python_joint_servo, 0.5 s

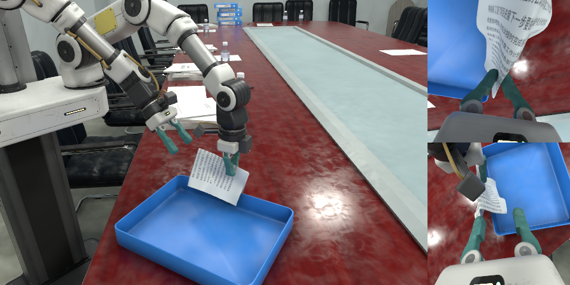R joints -52 45 3 95 -76 27 -74, 440 214 174, 62 16 -76, 24 -97 -1, 48. L joints 19 58 11 73 -13 50 -171, 555 283 113, 0 0 -100, -24 97 0, 2. Torso joints 680. Camera 1015 -258 535, -62 65 -44, 72 69 -2
right.servo_j([-0.911, 0.784, 0.048, 1.653, -1.329, 0.469, -1.283])
right.gripper.move(0.048)
left.servo_j([0.332, 1.016, 0.200, 1.281, -0.228, 0.868, -2.978])
left.gripper.move(0.002)
torso.move(0.680)

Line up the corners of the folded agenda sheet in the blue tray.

right.servo_j([-0.812, 0.611, -0.091, 1.981, -1.821, 0.282, -0.879])
right.gripper.move(0.042)
left.servo_j([0.305, 0.758, 0.234, 1.507, -0.209, 0.904, -2.891])
left.gripper.move(0.000)
torso.move(0.681)
